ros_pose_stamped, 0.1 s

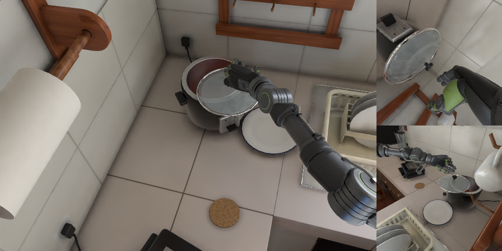R 619 -565 1206, 6 -97 -22, 98 9 -16, 53, tips 16 15 113, 25 83 114, 6 85 114, -12 46 64, -26 44 58. Camera 480 201 1979, 25 -54 -80, -95 -30 -10
pose: {position: {x: 0.6188, y: -0.5646, z: 1.2064}, orientation: {x: 0.486, y: 0.610, z: -0.466, w: 0.419}}
gripper: {position: 0.0531}
thumb: {thumb_x: 0.0163, thumb_y: 0.0147, thumb_z: 0.1131}
index: {index_x: 0.0253, index_y: 0.0834, index_z: 0.1136}
middle: {middle_x: 0.0063, middle_y: 0.0846, middle_z: 0.1142}
ring: {ring_x: -0.0121, ring_y: 0.0464, ring_z: 0.0638}
little: {little_x: -0.0261, little_y: 0.0438, little_z: 0.0582}

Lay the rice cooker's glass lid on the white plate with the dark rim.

pose: {position: {x: 0.6275, y: -0.5635, z: 1.1984}, orientation: {x: 0.527, y: 0.631, z: -0.398, w: 0.407}}
gripper: {position: 0.0528}
thumb: {thumb_x: 0.0162, thumb_y: 0.0151, thumb_z: 0.1131}
index: {index_x: 0.0253, index_y: 0.0849, index_z: 0.1137}
middle: {middle_x: 0.0064, middle_y: 0.0843, middle_z: 0.1142}
ring: {ring_x: -0.0121, ring_y: 0.0463, ring_z: 0.0637}
little: {little_x: -0.0257, little_y: 0.0445, little_z: 0.0589}
